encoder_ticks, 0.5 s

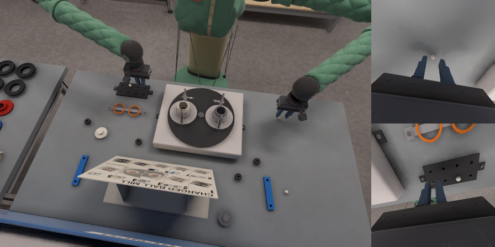R joints 95 53 -102 129 -93 82 -112, 583 -184 71, 0 0 -100, 14 -99 0, 12. L joints 114 86 -125 126 85 -81 48, 544 495 44, -1 0 -100, 14 -99 0, 30. Torso joints 582. Base. Camera 1129 195 903, -43 -12 -89, -28 96 0
3130,2654,886,3521,988,2979,774,12,3350,3032,629,3485,3015,1129,2593,30,582,0,0,2048

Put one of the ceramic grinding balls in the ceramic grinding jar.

3153,2503,933,3425,1053,3005,825,0,3357,3032,622,3487,3014,1129,2594,30,584,0,0,2047
